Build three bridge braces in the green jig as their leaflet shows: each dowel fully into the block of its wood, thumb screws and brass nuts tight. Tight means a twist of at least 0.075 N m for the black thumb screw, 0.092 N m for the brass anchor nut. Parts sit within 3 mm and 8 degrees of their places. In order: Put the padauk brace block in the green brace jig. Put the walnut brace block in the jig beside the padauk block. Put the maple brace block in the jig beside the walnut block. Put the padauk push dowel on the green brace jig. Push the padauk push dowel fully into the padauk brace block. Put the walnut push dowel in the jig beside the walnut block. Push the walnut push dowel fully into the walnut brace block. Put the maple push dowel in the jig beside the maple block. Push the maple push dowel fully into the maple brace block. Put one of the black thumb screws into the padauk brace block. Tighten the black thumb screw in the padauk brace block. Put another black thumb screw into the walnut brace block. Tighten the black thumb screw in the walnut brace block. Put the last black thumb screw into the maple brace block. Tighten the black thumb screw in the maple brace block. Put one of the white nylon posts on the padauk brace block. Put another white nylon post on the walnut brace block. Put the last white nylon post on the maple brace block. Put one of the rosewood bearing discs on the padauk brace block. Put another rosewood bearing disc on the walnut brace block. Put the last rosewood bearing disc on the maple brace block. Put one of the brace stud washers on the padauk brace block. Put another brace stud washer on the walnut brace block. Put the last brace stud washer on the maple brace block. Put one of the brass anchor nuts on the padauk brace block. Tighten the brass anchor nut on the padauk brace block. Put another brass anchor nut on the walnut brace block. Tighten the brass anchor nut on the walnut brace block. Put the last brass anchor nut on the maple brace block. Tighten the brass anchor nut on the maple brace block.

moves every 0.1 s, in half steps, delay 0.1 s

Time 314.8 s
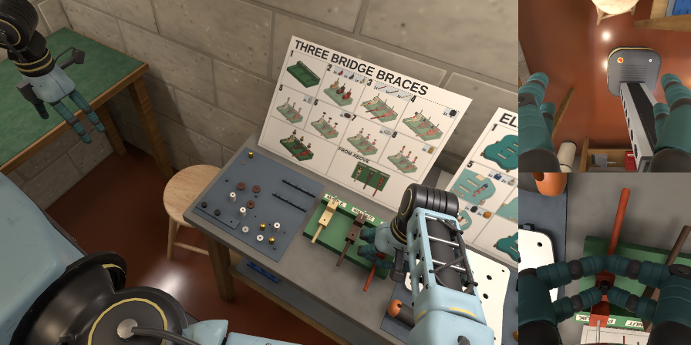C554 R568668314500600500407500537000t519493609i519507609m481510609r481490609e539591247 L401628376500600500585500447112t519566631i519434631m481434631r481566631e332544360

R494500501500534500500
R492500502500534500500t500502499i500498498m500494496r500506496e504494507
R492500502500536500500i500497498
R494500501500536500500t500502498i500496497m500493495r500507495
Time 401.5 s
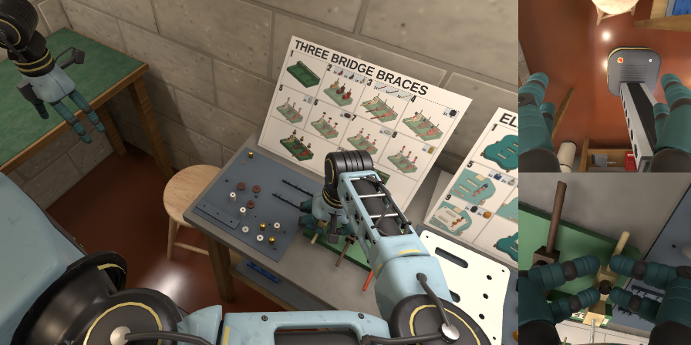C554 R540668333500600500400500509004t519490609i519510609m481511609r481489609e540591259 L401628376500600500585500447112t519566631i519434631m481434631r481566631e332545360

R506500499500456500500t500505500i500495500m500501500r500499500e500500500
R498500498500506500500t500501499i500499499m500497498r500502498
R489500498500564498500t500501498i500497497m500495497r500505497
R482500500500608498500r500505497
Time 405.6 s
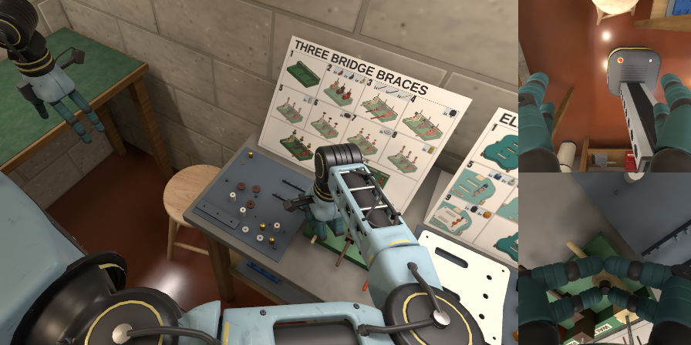C554 R536668336501600499465501594001t519491608i519508608m481510609r481490609e540592262 L401628376500600500585500447112t519566631i519434631m481434631r481566631e332545360

R517498482500350500500m500501500e501490485
R519498486500346500500e500496492
R521498491500350500500t500505500i500495500m500495500r500505500e500496492
R520500496500372500500i500495500r500505500e500500500
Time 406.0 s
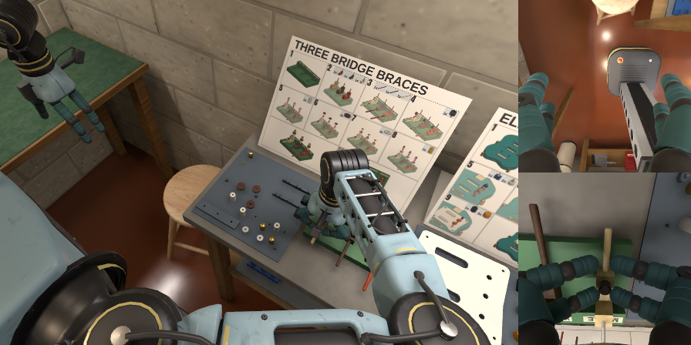C554 R539668333501600500408501539009t519487609i519512609m481513609r481487609e540591259 L401628376500600500585500447112t519566631i519434631m481434631r481566631e332544360

R514500499500406500500t500505500i500495500m500495500r500505500e500498502
R506500499500456500500t500505500i500495500m500501500r500499500
R498500498500506500500t500500499i500499499m500498498r500502498
R489500498500564500500t500501498i500498497m500496497r500505497
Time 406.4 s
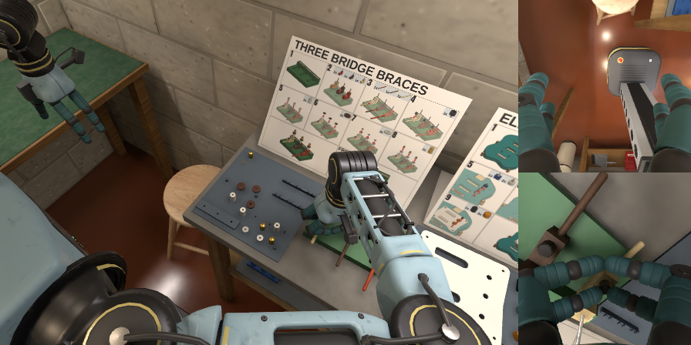C554 R541668333500600500402500481000t519493609i519507609m481510610r481490610e540591259 L401628376500600500585500447112t519566631i519434631m481434631r481566631e332545360

R482500500500608500500i500498497
R478500503500638500500
R477500507500650500500i500498498m500495497r500505497e499502516
R478500513500654500500t500502499i500497498m500494496r500506496e499502516
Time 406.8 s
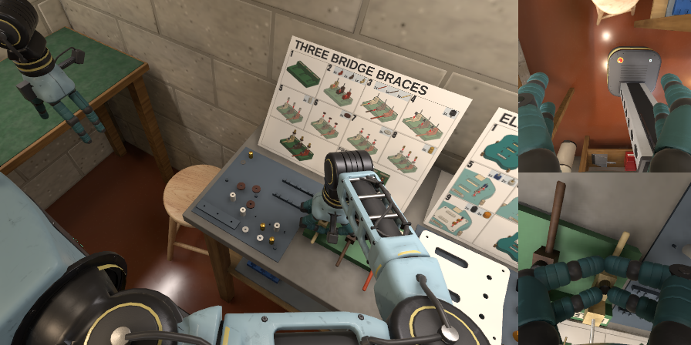C554 R539668333500600500404500529000t519493608i519506608m481510609r481490609e540591259 L401628376500600500585500447112t519566631i519434631m481434631r481566631e332545360

R483500516500652500500m500493496e499500525
R487500515500628500500t500502498i500496497m500493495r500507495
R492500512500596500500t500502498
R495500507500558502500
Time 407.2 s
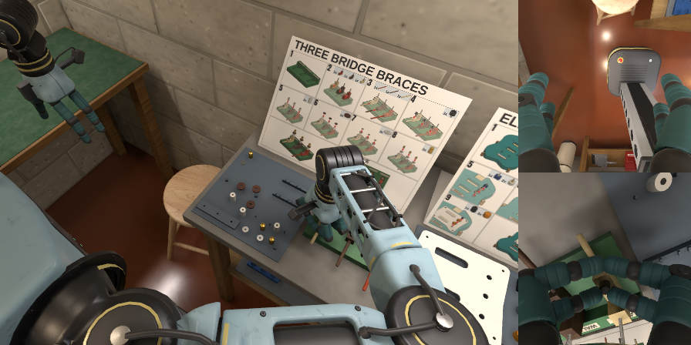C554 R536668335501600500458501591000t519494608i519506607m481510609r481490609e540591262 L401628376500600500585500447112t519566631i519434631m481434631r481566631e332544360

hold
hold
hold
hold
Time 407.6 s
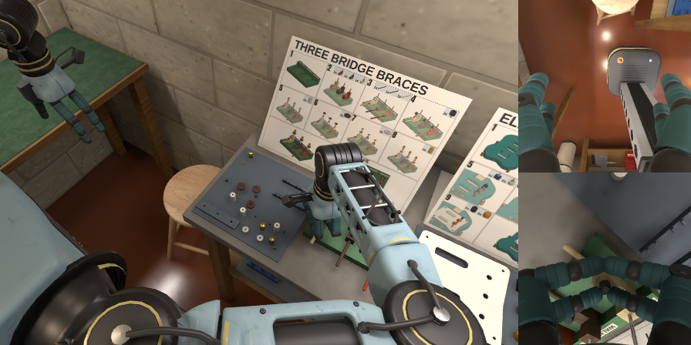C554 R536668336500600500482500598000t519494607i519506607m481510609r481490609e540592263 L401628376500600500585500447112t519566631i519434631m481434631r481566631e332544360

hold
R499500496500486500500t500501499i500497498r500506495
R500500492500466500500t500498500i500501500m500497497r500503497
R503500487500426500500t500495501i500505501m500501499r500499499
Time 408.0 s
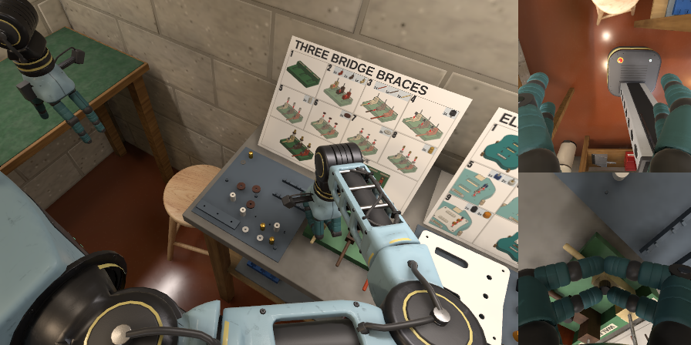C554 R536668336500600500478500598000t519493607i519506607m481510609r481490609e540592263 L401628376500600500585500447112t519566631i519434631m481434631r481566631e332544360

R508500482500388500500t500494502i500507502m500503500r500497500
R514500481500362500500
R517498482500350500500t500498501i500503501e501494485
R520498488500344500500e501494494
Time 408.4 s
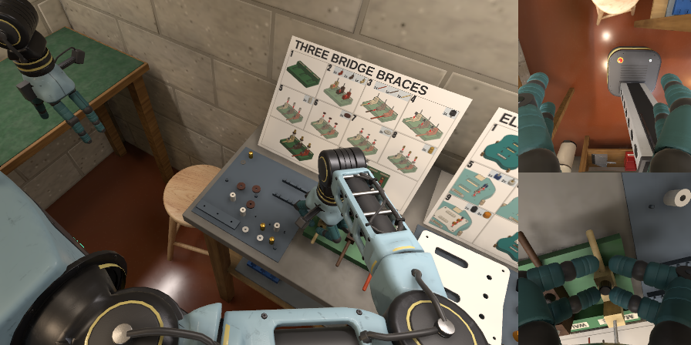C554 R537668334500600500426500567008t519487609i519512609m481512609r481488609e540592260 L401628376500600500585500447112t519566631i519434631m481434631r481566631e332544360

R521498491500348500500t500505500i500495500m500495500r500505500e501492494
R520498496500372500500m500495500r500505500e500496502
R514500499502406498500t500505500m500495500r500505500e500496502
R506500499502458498500t500505500i500495500m500501500r500499500
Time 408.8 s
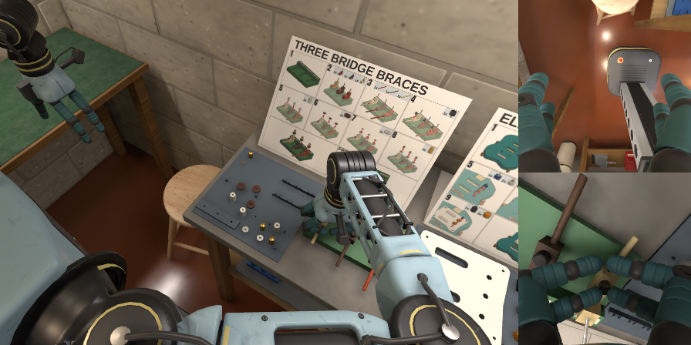C554 R541668333500600500400500493001t519492609i519508609m481510609r481490609e540591259 L401628376500600500585500447112t519566631i519434631m481434631r481566631e332545360

R498500498500506498500t500501499i500499499m500498498r500502498
R489500498500564500500t500501498i500498498m500495497r500505497
R482500500500608500500i500498497r500505497
R478500503500638500500m500495497
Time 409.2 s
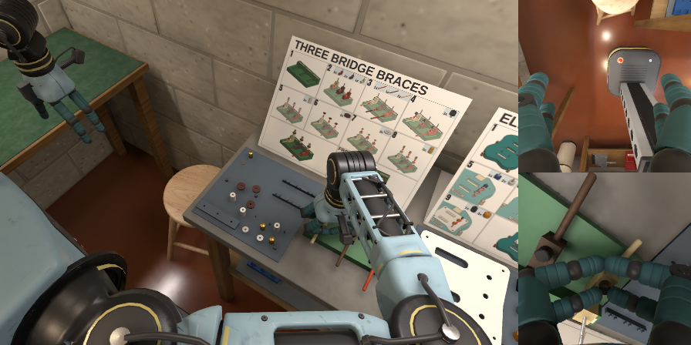C554 R541668333501600500400501500000t519493608i519507608m481510609r481490609e540591259 L401628376500600500585500447112t519566631i519434631m481434631r481566631e332545360

R477500509500650500500t500501499i500497498r500506497e499504516
R478500513500654500500t500502499i500497498m500494496r500506496e499504516
R483500516500652500500t500502498i500496497m500493495r500507495e499504523
R487500515500628502500e499500516
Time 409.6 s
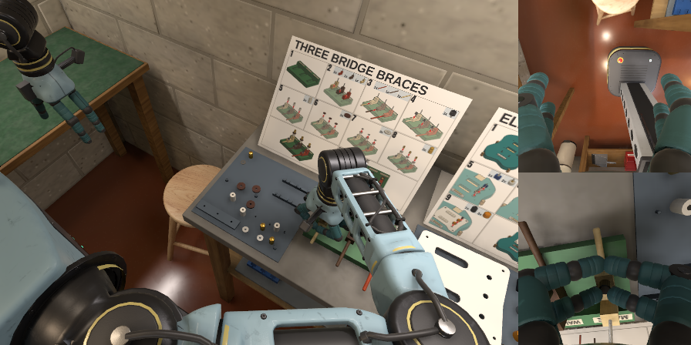C554 R537668334501600500433501574000t519494608i519506607m481510609r481490609e540591260 L401628376500600500585500447112t519566631i519434631m481434631r481566631e332545360

R492500512500596502500t500502498
R495500507500558502500
hold
hold
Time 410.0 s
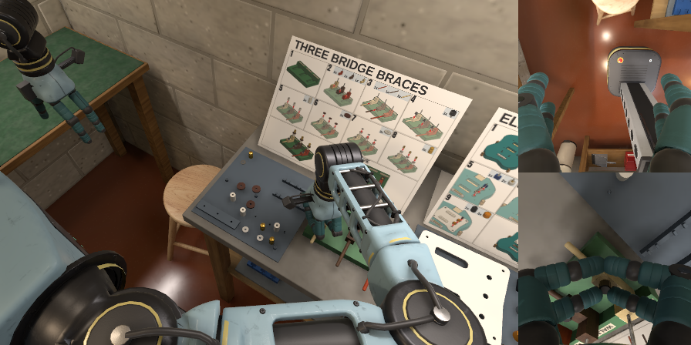C554 R536668336500600499479501598000t519494607i519506607m481510609r481490609e540592263 L401628376500600500585500447112t519566631i519434631m481434631r481566631e332545360

hold
hold
hold
R499500496500490500500t500501499i500497498
R499500494500478500500t500498500i500501500m500497497r500503497
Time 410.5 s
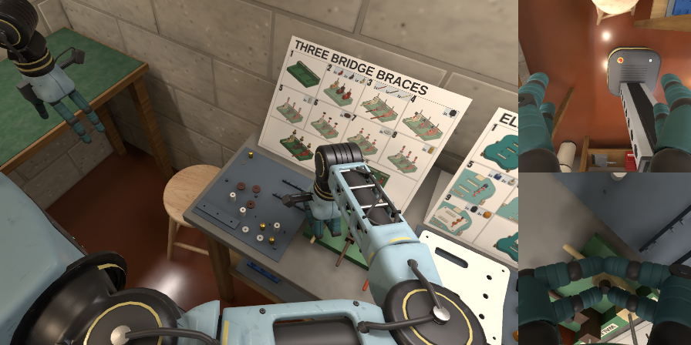C554 R536668336500600499481500598000t519494607i519506607m481510609r481490609e540592263 L401628376500600500585500447112t519566631i519434631m481434631r481566631e332545360

R502500489500452500500t500495501i500505501m500501499r500499499
R503500487500426500500t500495502i500507502m500502500r500497500
R507500486500408500500m500503500
R509500486500402500500t500498501
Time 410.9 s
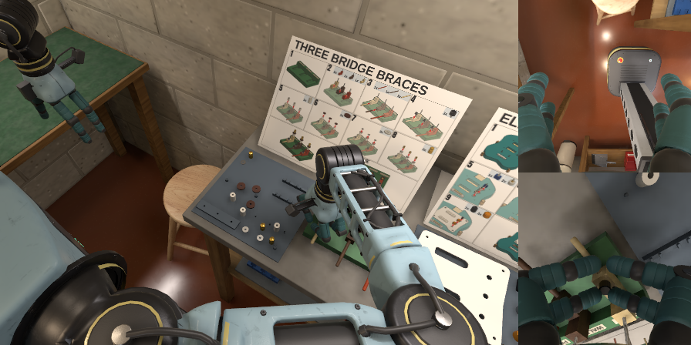C554 R536668335500600499454501589005t519489609i519511608m481511609r481489609e540592262 L401628376500600500585500447112t519566631i519434631m481434631r481566631e332545360

R509498486500400500500m500501500
R510498488500402500500t500505500i500495500m500495500r500505500
R510498492500416500500i500495500m500495500e501494494
R509500494500438500500t500505500m500495500r500505500e501490496
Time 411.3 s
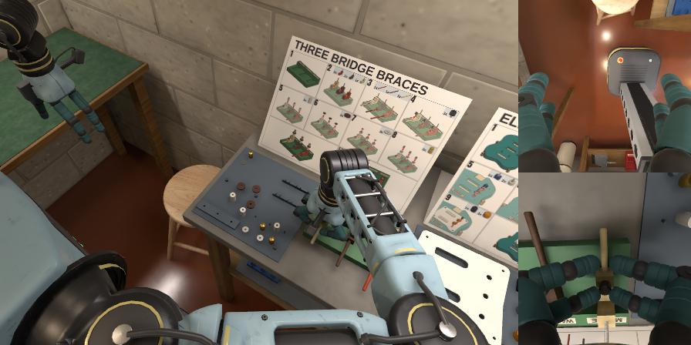C554 R538668333500600500414500551004t519490609i519511609m481511609r481489609e540592260 L401628376500600500585500447112t519566631i519434631m481434631r481566631e332545360

R503500497500472500500t500505500i500495500m500501500r500500499e500494502
R498500498500502500500t500501499i500499499m500497498r500503498
R496502501500522500500t500501498i500497498m500495497r500505497
R494500501500532500500m500495497r500505497
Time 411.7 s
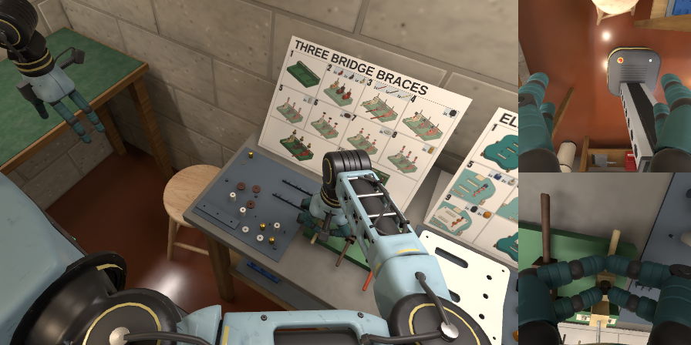C554 R539668333500600500407500537000t519494609i519507609m481510609r481490609e540591259 L401628376500600500585500447112t519566631i519434631m481434631r481566631e332545360

R494500501500534500500i500497498
R494500501500536500500t500502498i500497497m500494496r500506496
R494500501500536500500i500497497
R494500501500536500500t500503498i500496497m500493495r500507495
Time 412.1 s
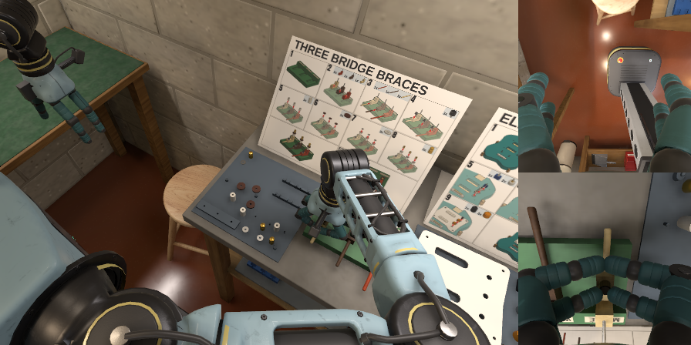C554 R538668333500600500416500554000t519494608i519506608m481510609r481490609e540591260 L401628376500600500585500447112t519566631i519434631m481434631r481566631e332544360

R494500501500534500500i500496497
R494500501500534500500t500503498i500495497m500492495r500508495
R495500503500534500500t500503498i500495496m500491494r500509494
R497500503500536500500t500504497i500494496m500491493r500509493
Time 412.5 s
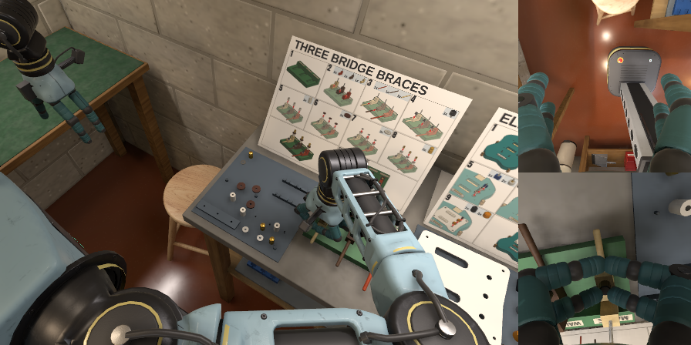C554 R537668334500600500428500569000t519494608i519506607m481510609r481490609e540592260 L401628376500600500585500447112t519566631i519434631m481434631r481566631e332544360

R497500503500536500500m500490493r500510493
R497500503500534500500i500493495m500489492r500511492
R497500503500534500500t500504497
R497500503500534500500t500505496i500493494m500488491r500512491
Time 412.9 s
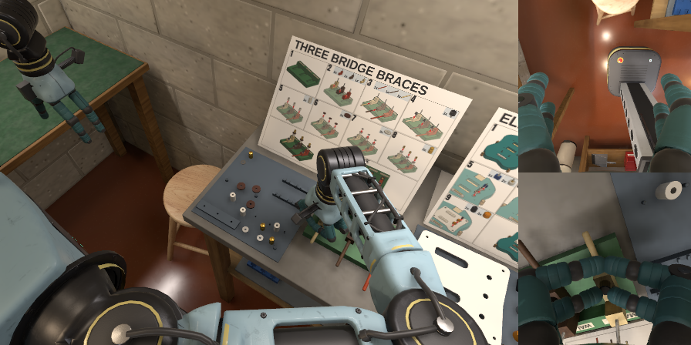C554 R537668335500600500443500582000t519494607i519506607m481510609r481490609e540592261 L401628376500600500585500447112t519566631i519434631m481434631r481566631e332544360

R497500503500534500500i500492494
R497500503500536500500i500492493m500487490r500513490
R497500505500536500500t500506496i500491493e500496510
R497500505500536500500t500506495m500486489r500514489
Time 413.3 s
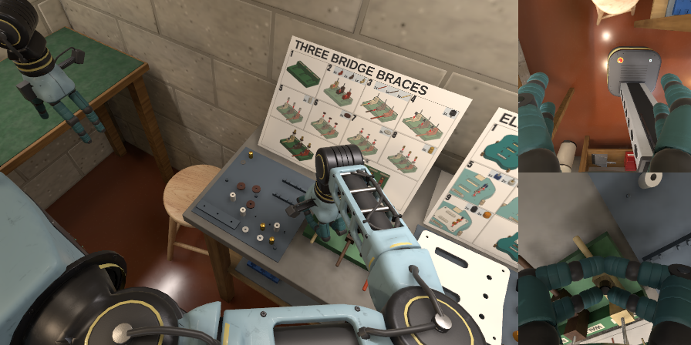C554 R536668335500600499460501592000t519495607i519505607m481510609r481490609e540592262 L401628376500600500585500447112t519566631i519434631m481434631r481566631e332544360

R497500505500534500500i500490492r500514488
R497500503500532500500t500507495m500485488r500515488
R498500502500524500500t500507495i500489491m500485487r500515487
Rm500484487r500516487
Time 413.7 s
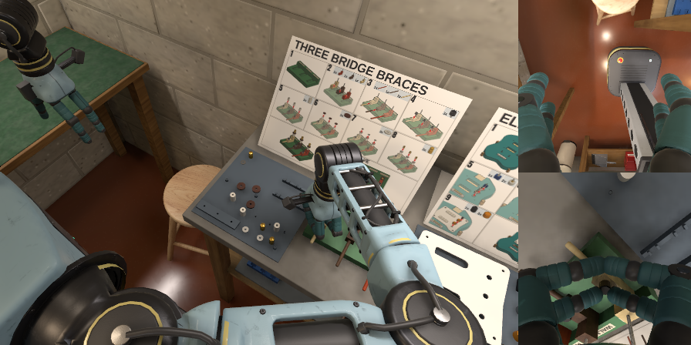C554 R536668336500600499478501598000t519495607i519505607m481510609r481490609e540592263 L401628376500600500585500447112t519566631i519434631m481434631r481566631e332545360

Rt500507494i500489490m500484486r500516486
Rt500508494i500488490m500483486
Rt500508493i500488489m500483485r500517485
Ri500487489m500482484r500518484
Rt500507494i500489490m500484486r500516486
Rt500501498i500496496m500490492r500509492
Rt500495501i500504501m500499498r500501498
Rt500493502i500507503m500502500r500497500
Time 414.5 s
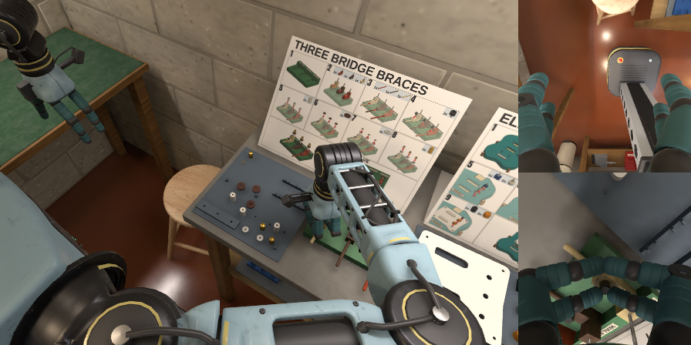C554 R536668336500600499482501598000t519494607i519505606m481510609r481490609e540592263 L401628376500600500585500447112t519566631i519434631m481434631r481566631e332545360

Rm500503500r500497500
hold
hold
hold
R499500496500490500500i500501500
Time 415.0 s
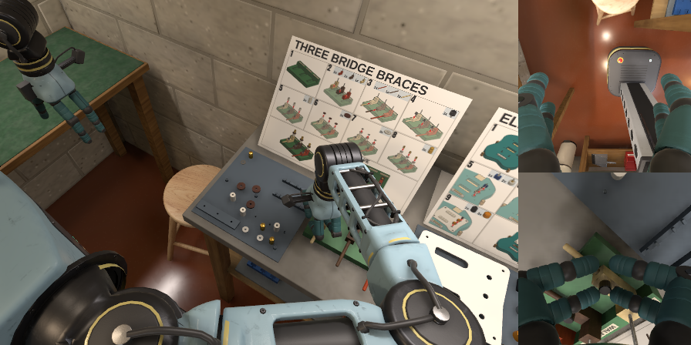C554 R536668336500600499482501598008t519488609i519512609m481513609r481487609e540592263 L401628376500600500585500447112t519566631i519434631m481434631r481566631e332545360

R499500494500478500500
R502498491500450500500
R503498487500426500500
R505498485500408500500
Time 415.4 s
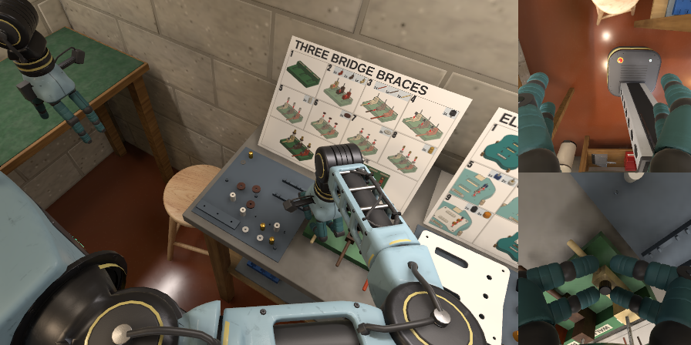C554 R536668336500600499465501594009t519488609i519513609m481513609r481487609e540592263 L401628376500600500585500447112t519566631i519434631m481434631r481566631e332545360

R507500484500402500500
R512500487500400500500e501492487
R512500489500402500500t500505500i500495500m500495500r500505500e501492494
R510498492500416500500
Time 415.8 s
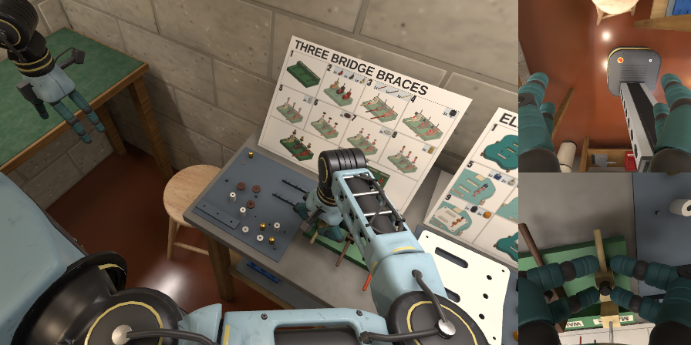C554 R538668334501600500421501562008t519488609i519513609m481513609r481487609e540592260 L401628376500600500585500447112t519566631i519434631m481434631r481566631e332545360

R507498494500438500500t500505500i500495500m500495500r500505500
R503500495500472500500t500505500i500495500m500501500r500500499
R498500498500502500500t500501499i500498498m500497498r500503498
R496502499500524500500i500497497m500495497r500505497
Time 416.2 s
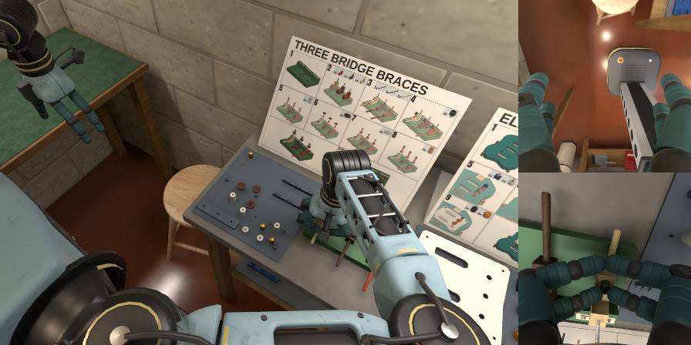C554 R539668333500600500406500534000t519494609i519507610m481510609r481490609e540591259 L401628376500600500585500447112t519566631i519434631m481434631r481566631e332544360

R494502501500532500500t500500498m500495497r500505497
R494504501500534500500
R494504501500534500500t500501499i500497498
R494506501500536500500t500502499i500497497m500494496r500506496
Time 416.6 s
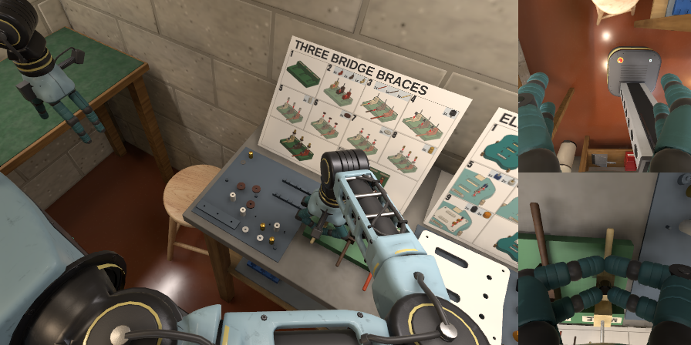C554 R538668333501600500413500549000t519493608i519506608m481510609r481490609e540591260 L401628376500600500585500447112t519566631i519434631m481434631r481566631e332544360

R494506501500536500500i500496497m500493496r500507496
R494506501500536500500t500502498m500493495r500507495
R494506501498536500500t500502498i500496497m500492495r500508495
R494506501498536500500t500503498i500495496r500509494
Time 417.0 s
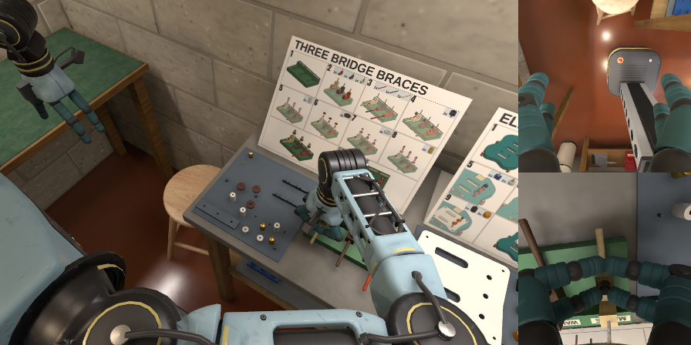C554 R537668334501600500424500565000t519494607i519506608m481510609r481490609e540592260 L401628376500600500585500447112t519566631i519434631m481434631r481566631e332544360

R497506503498536500500m500491494
R497506503500536502500t500503498i500494496r500510494
R497504503500536502500t500504498i500494495m500490493r500510493
R497504503500536502500t500504497i500493494m500489492r500511492e500496510
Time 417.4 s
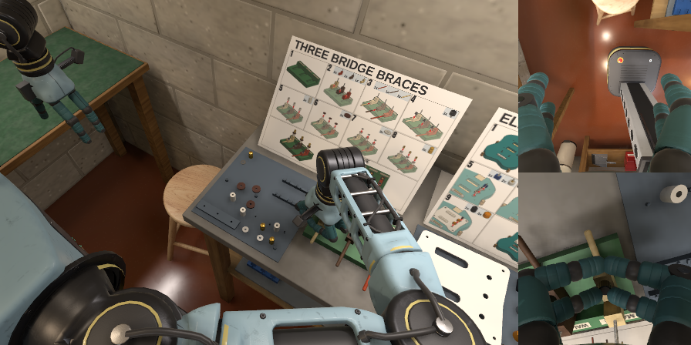C554 R537668335501600500439500579000t519494607i519505607m481510609r481490609e540592261 L401628376500600500585500447112t519566631i519434631m481434631r481566631e332544360

R497506503498534500500
R497506503498534500500t500504497i500492494m500488492r500512492
R497504503498536500500t500505497i500492494m500488491r500513491
R497504503500536500500t500505496i500491493m500487490r500513490
